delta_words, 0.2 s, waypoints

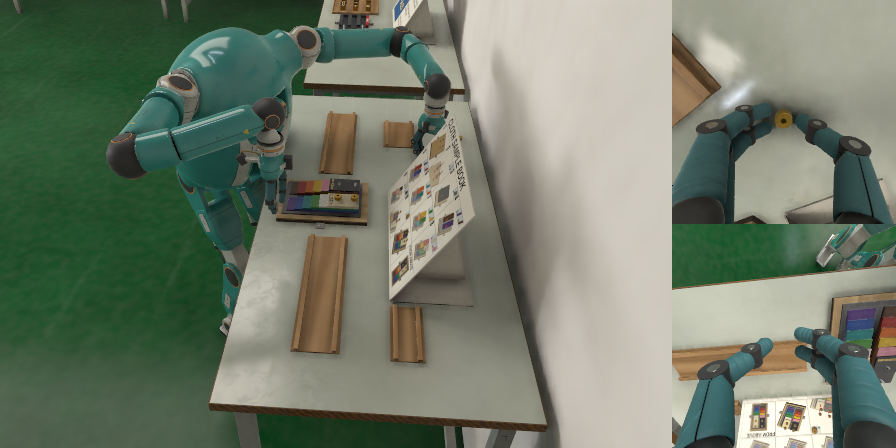R -136 815 1059, 1 100 0, 11 0 99, 23, tips 0 -21 145, 12 19 146, -12 20 147. L 296 946 1471, 0 100 0, 76 0 -65, 26, tips 0 21 145, 12 -22 146, -12 -21 146. Base. Camera 1813, 1 64 77, 100 -1 0

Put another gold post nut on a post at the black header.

R right 0 open 1t500500500i500501500m500500500 L down 1 tipaway 0 open 3t500502500i500499501m500499501 B500500500
